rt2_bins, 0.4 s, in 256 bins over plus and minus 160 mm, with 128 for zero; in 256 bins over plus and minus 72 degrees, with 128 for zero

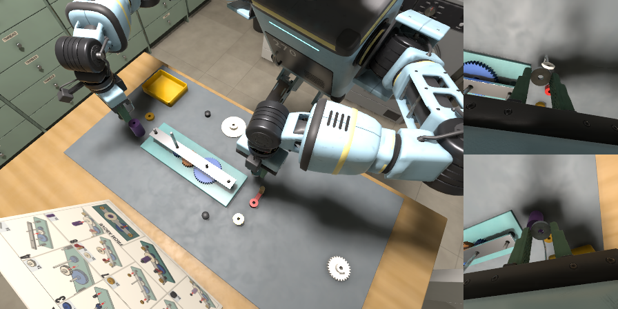R 634 -229 108, 0 1 -100, 1 -100 -1, 31. L 484 160 83, 1 0 -100, -16 99 0, 31. Base. Camera 713 291 676, -32 -32 -89, -70 72 0

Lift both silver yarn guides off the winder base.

0 141 99 79 128 128 120 203 111 136 89 128 128 128 202 128 128 128
